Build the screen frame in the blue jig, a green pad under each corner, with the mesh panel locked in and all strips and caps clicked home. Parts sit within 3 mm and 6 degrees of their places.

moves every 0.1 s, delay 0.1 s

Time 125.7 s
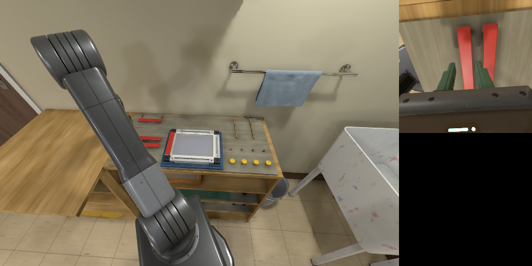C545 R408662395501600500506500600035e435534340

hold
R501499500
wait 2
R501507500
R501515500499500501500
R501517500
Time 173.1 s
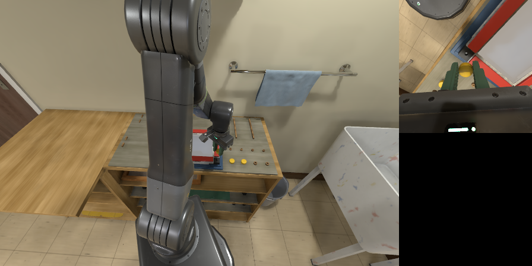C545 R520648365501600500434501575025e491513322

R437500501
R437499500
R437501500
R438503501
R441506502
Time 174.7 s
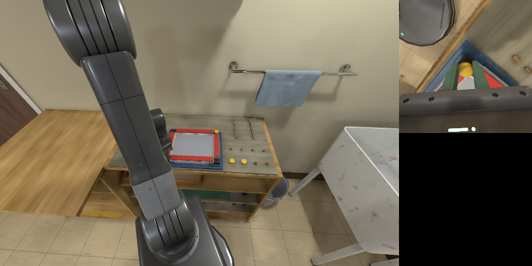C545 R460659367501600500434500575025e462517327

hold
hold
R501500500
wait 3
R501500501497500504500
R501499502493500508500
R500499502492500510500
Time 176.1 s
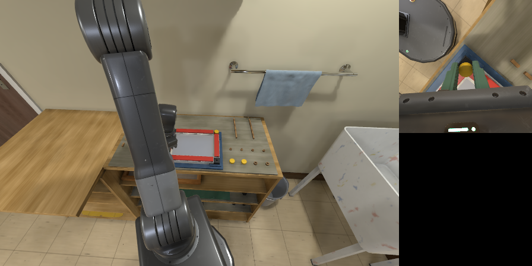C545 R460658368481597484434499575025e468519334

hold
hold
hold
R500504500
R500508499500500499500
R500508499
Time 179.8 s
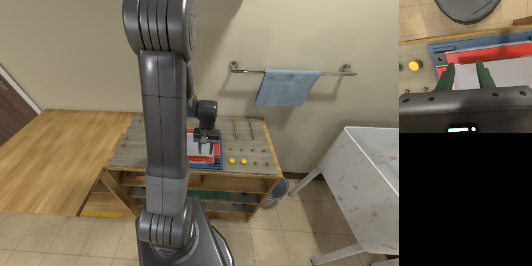C545 R513653368498600491400499503039e488517330

R560504497506470499500
R556507497505475500500
R546513497503482500500
R534517497502489500500
R519517498501494499500
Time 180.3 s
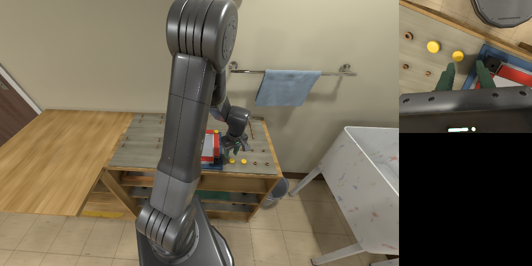C545 R542657367499600499409499459039e504520332

R507514499
R501508499
hold
hold
hold
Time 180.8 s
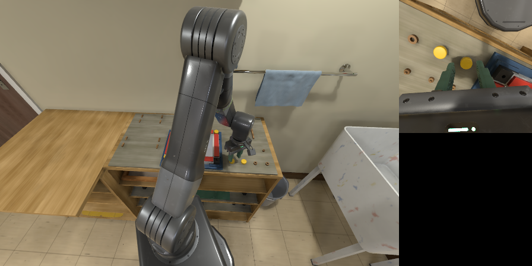C545 R545662366500600500410500455039e509523336

hold
hold
R499499500
hold
hold
R499500499
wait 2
R498507500501500500500
R498514501
R499516501
R500513501
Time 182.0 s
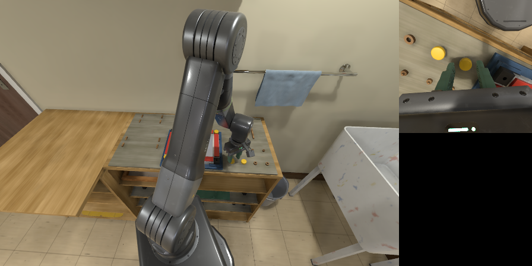C545 R545665367500600501410500455039e510525339

R499510500
R499507500500500500461
hold
R500500500
hold
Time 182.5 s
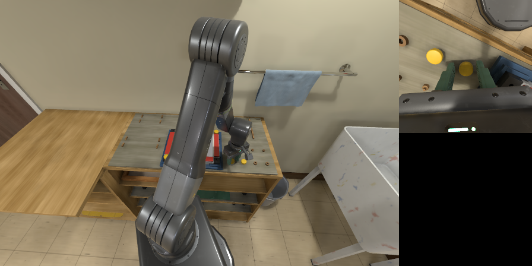C545 R545671367500600500410500455039e512528343

hold
hold
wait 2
R500486499
R500472499500499500500
R494462498500495500500
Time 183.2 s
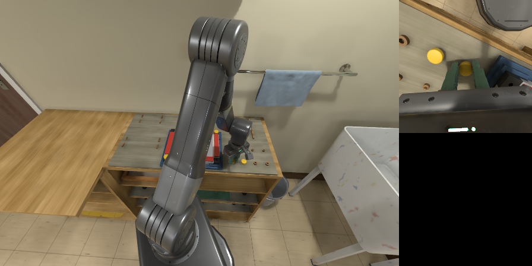C545 R545668367500600500410500455025e511527341

R486460496500490500500
R475470496500488500500
R467484496500488500500
R463499496500489500500
R464508496500491500500
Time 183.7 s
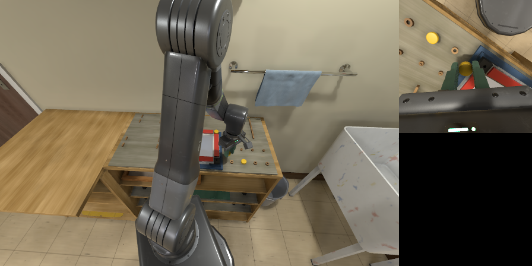C545 R535652366500600501419501441025e500517328

R476514497500494501500
R490514499
R497509499
R499503499500500500500
hold
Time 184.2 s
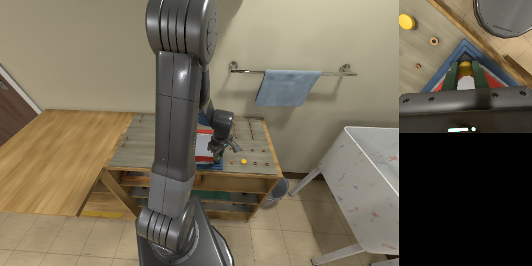C545 R525658365499600500425500434025e496518331

hold
R499504500
R499509501
R499509500
R500506499
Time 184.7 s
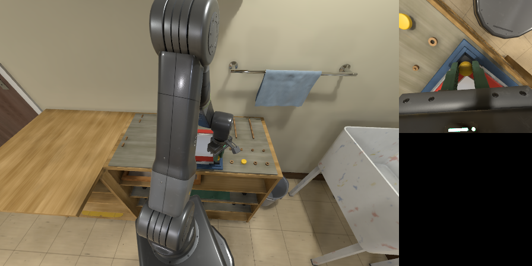C545 R525661365500600500425500434025e497519333

R499504499
R499505500
R499505500
R499504500
hold
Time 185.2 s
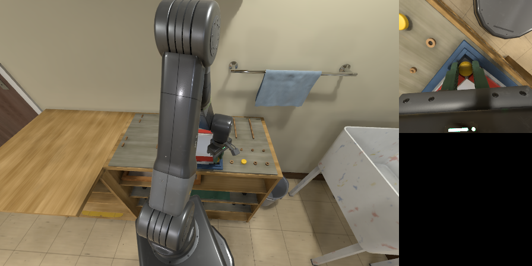C545 R525663365500600500425500434025e498521336

hold
hold
R499501500
R499500500500500500514
R499500500500500500511
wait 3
R499500500
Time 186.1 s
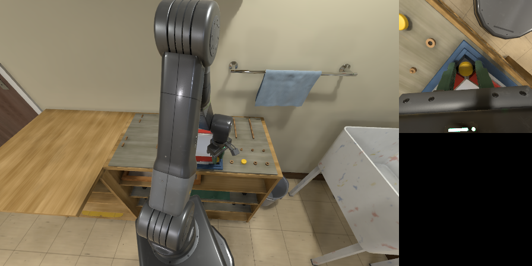C545 R525663365500600500425500434035e498521336

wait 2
R499490500500500500504
R501481501
R510479502
R521484502
R537491504
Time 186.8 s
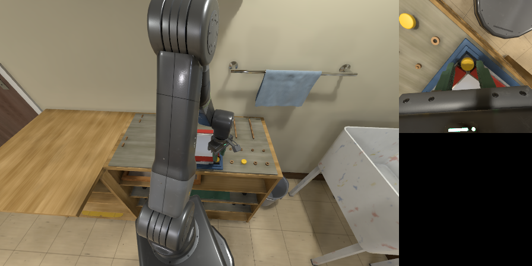C545 R527657366500600500425500434039e497518331

R548495507
R552498507
R549500505
R539508502
R526515501
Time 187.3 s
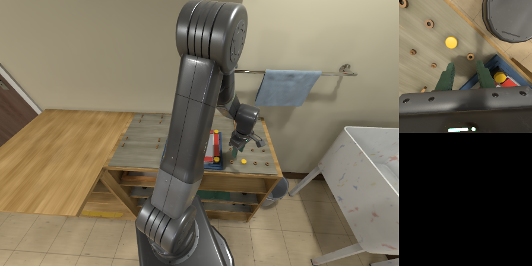C545 R551655369499600500425500434039e509521332

R513516500
R504513498
R499507498
hold
hold
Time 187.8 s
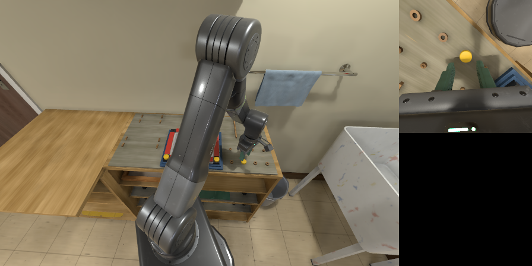C545 R558662369500600500425500434039e516526337

hold
R499507500
R498515500
R498517500
R499514499
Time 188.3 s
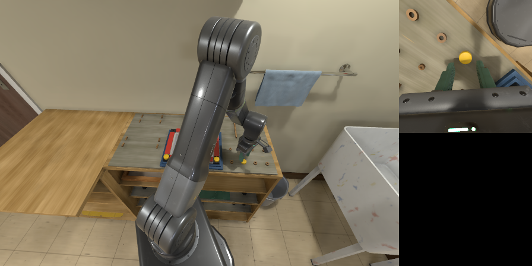C545 R558665369500600500425500434039e517528339

R499510498
R499507499500500500461
hold
R500501500
hold
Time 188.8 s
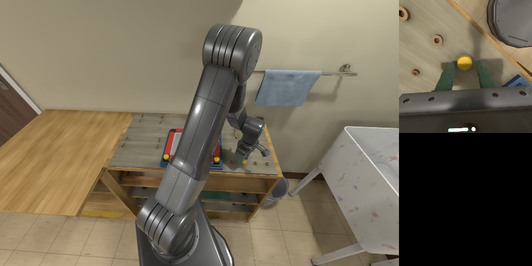C545 R558670369500600500425500434039e519531343

hold
hold
R499499499
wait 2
R500489499
R499476500
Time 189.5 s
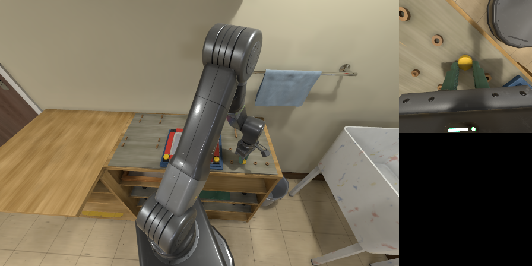C545 R558670369500600500425500434025e519531343

R492463504
R483457509
R469463517
R455474523
R445486527
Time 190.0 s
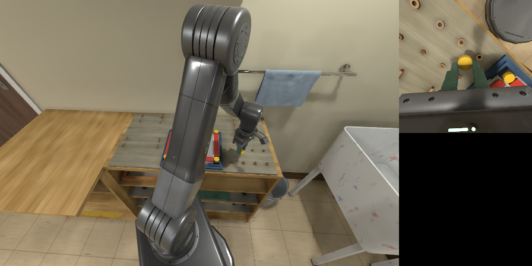C545 R551653373500600500425500434025e508522333

R441494529
R441499530
R442500530
R441500529
R440499529
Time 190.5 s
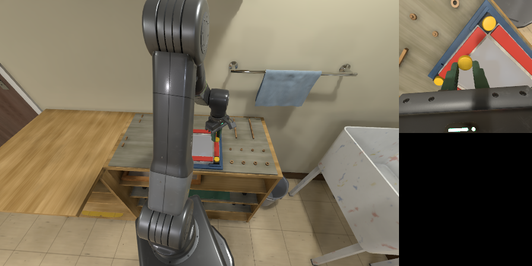C545 R520649389500600500425500434025e491520336

R440499527
R441499527
R442498529
R443499532
R446503531
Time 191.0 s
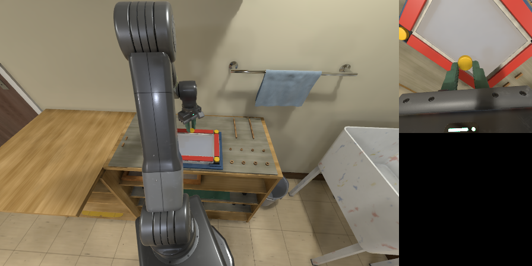C545 R488648404500600500425500434025e477522342

R450509528
R460516523
R472520516
R485518508
R494513502
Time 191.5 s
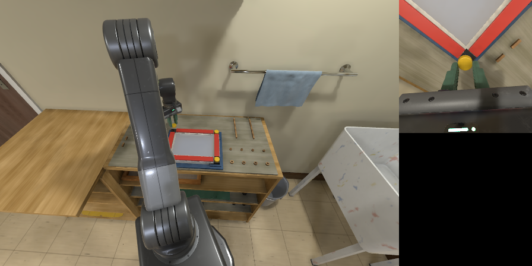C545 R465654418500600500425500434025e465531352

R500507499501500500500
hold
R500500499
hold
hold
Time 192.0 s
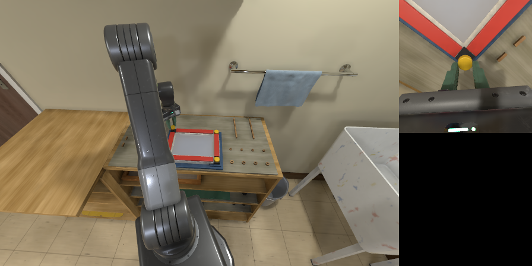C545 R463658418500600500425500434025e463533354

hold
hold
hold
R501499499
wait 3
R500505498
R500510498
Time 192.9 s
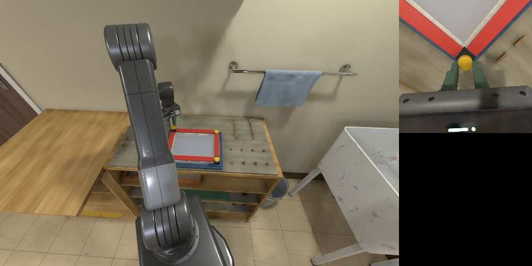C545 R463658418500600500425500434025e463533354

R500509499
R500506499
R500504499
R500504499
R500504499
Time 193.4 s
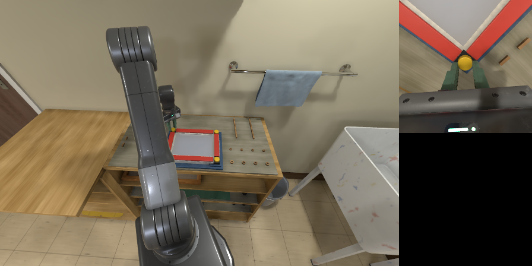C545 R463663418500600500425500434025e463535356

R500505499
hold
hold
hold
R500499500500500500500
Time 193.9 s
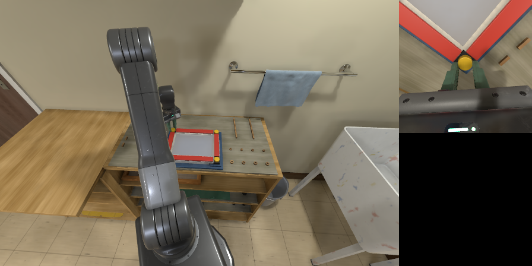C545 R463663418500600500425500434025e463535357

hold
R500500499
hold
hold
hold
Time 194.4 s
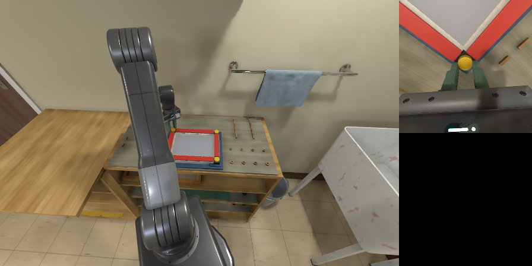C545 R463663418500600500425500434025e463535356

R500499499500500500514
R500499499500500500509
hold
hold
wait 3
R501495500501500500500
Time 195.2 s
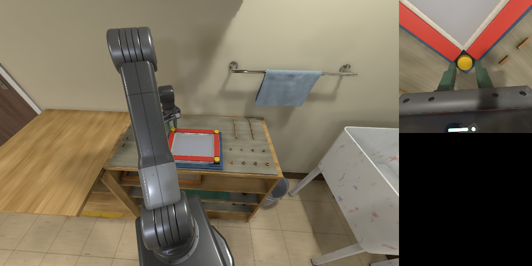C545 R463663418500600500425500434034e463535356

R501490499
R503491497
R504496495500500500467
R503499495
hold
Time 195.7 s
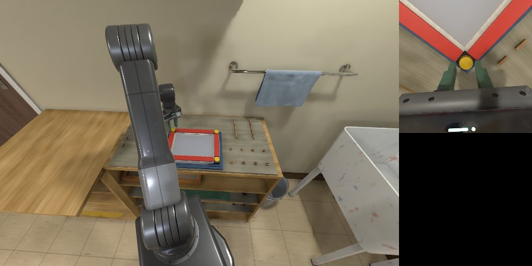C545 R465660417500600500425500434034e464533354

hold
hold
hold
R500500499
R500503499
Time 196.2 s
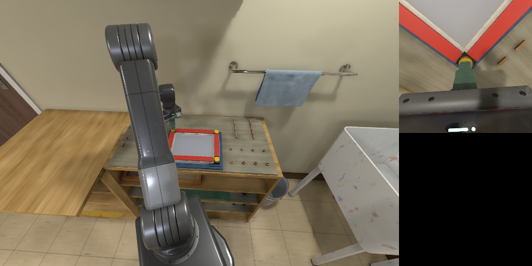C545 R465660417500600500425500434000e464533354

R501506499
R500507499
R500506499
hold
hold
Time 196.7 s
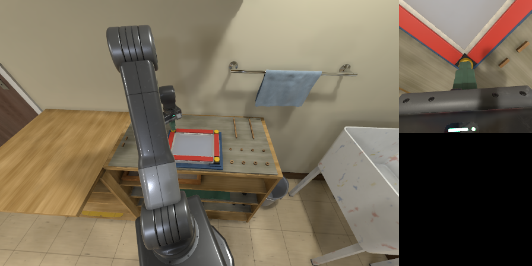C545 R465662417500600501425500434000e463534356

R500490499500500500540
R500475499500500500540
R499460495500500500540
R500454490500500500540
R502459483500500500540
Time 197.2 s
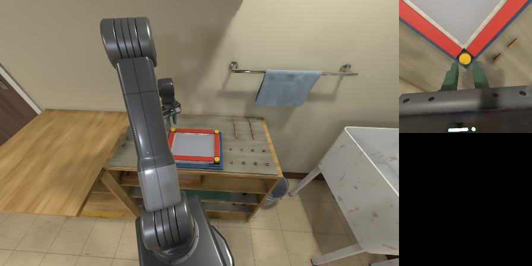C545 R465650416500600500425500434036e465529349

R503470477500500500536
R504483472
R504493469
R504499474
R503502481
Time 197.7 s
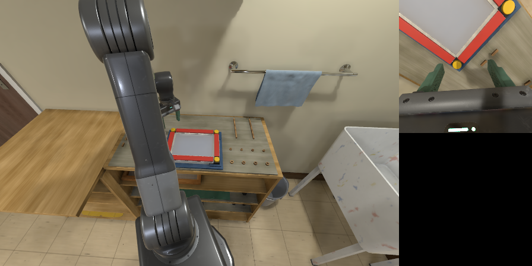C545 R466639402500600501425500434080e468519334

R502502490
hold
hold
hold
hold
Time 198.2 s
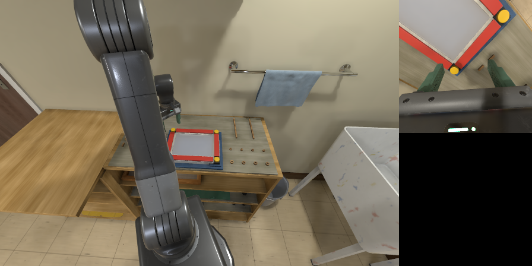C545 R467640399500600500425500434080e469518331

hold
hold
hold
hold
hold
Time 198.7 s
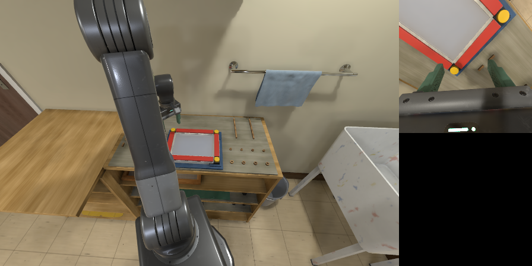C545 R467640399500600500425500434080e469518332

done
